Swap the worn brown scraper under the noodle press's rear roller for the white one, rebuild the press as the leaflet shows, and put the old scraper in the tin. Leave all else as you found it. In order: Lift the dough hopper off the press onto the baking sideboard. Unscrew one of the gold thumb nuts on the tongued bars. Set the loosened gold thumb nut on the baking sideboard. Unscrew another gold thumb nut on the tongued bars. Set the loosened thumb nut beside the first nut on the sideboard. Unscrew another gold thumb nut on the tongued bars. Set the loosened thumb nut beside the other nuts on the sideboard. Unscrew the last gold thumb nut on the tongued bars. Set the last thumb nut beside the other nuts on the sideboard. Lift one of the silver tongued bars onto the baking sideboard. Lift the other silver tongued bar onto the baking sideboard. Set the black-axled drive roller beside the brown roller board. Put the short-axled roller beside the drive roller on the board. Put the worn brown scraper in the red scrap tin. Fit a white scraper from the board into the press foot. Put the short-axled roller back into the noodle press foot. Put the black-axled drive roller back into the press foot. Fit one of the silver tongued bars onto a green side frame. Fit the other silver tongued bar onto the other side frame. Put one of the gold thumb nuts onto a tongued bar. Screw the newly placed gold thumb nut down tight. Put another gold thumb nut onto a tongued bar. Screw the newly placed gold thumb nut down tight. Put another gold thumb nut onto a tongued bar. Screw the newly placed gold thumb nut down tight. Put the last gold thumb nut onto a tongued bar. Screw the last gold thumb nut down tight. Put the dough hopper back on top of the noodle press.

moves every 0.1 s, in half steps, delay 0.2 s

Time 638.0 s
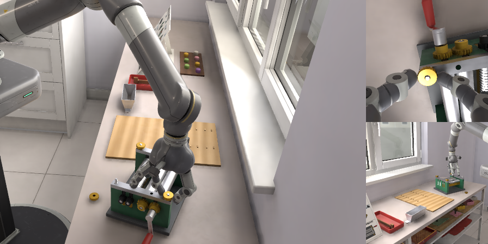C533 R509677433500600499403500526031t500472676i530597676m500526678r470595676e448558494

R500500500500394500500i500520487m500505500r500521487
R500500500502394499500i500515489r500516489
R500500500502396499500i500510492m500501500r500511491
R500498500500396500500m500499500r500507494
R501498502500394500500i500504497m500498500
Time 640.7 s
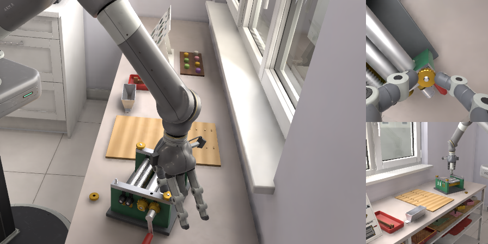C533 R509677434500600500556500417022t500476675i530616664m500521677r470617664e439546466

R500498500500526500500r500492505
R500500500500532500500r500492505
R500500500500534500500i500501499r500493504
R498498501500534500500r500492504
R498500501500532500500
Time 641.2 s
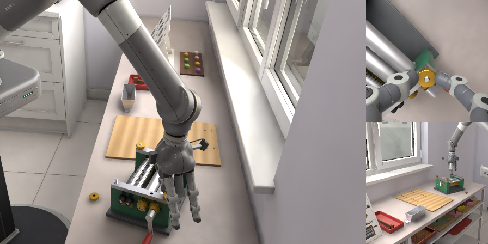C533 R509677434500600500539500408022t500476675i530606671m500521677r470606671e440546469

R498500501500532500500r500494503
R498500501500532500500r500494502
R498500501500532500500
R498498501500532500500
R498500501500532500500
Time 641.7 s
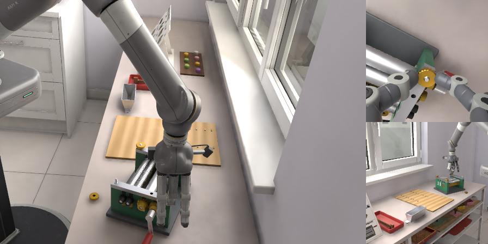C533 R510677434501600500504500400022t500476675i530603674m500521677r470595676e441547472

R498500501500534500500
R498498501500532500500
R498498501500532500500
R498500501500532500500
R498500501500532500500
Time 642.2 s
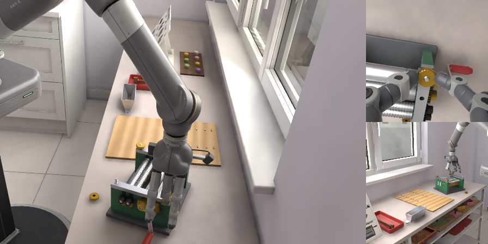C533 R510677433501600500473500404022t500476675i530603674m500521677r470594676e442548475

R498500501500532500500
R498500501500534500500
R499498502500534500500
R499500502500532500500
R499500502500532500500
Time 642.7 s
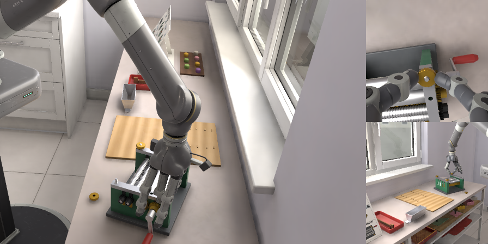C533 R510677433501600500447500415022t500476675i530603674m500521677r470594676e443549479

R499500502500532500500
R499500502500534500500
R499498502500534500500
R499498502500532500500
R499498502500532500500
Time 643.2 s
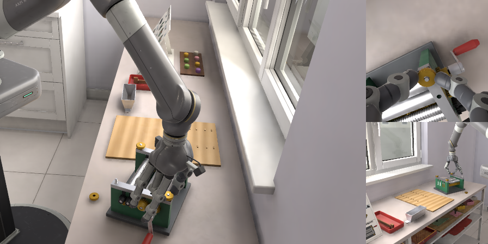C533 R510677433501600499423500436022t500476675i530603674m500521677r470594676e444551482

R499500502500534500500
R499500502500534500500
R499498502500532500500
R499500502500532500500
R499500502500534500500
